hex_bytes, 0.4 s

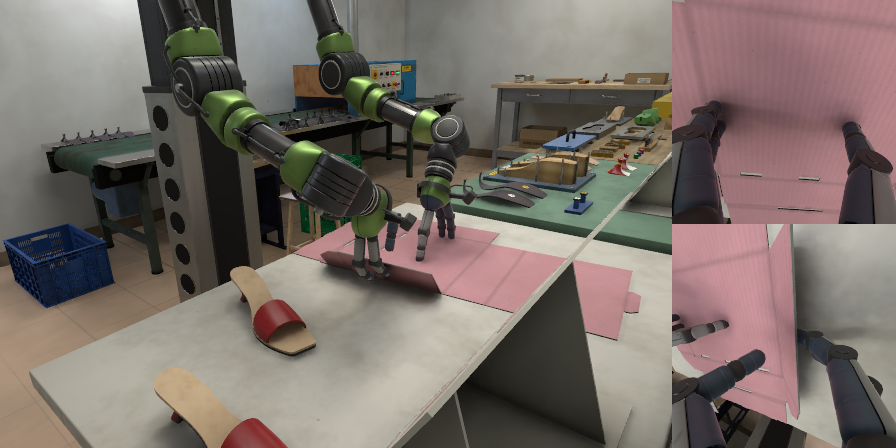R 75 355 776, 22 93 31, -53 38 -76, 37, tips 0 -27 129, 12 16 151, -12 38 146. L 205 397 951, 0 100 0, -57 0 -82, 126, tips 0 76 145, 12 -74 147, -12 -73 147. Base. Camera 1213, -1 34 94, 100 4 0

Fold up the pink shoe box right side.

80E6C17DF84083280AB428008008008008008008008008008008008008008008000008008008008007F87F48007EF7FC800800800
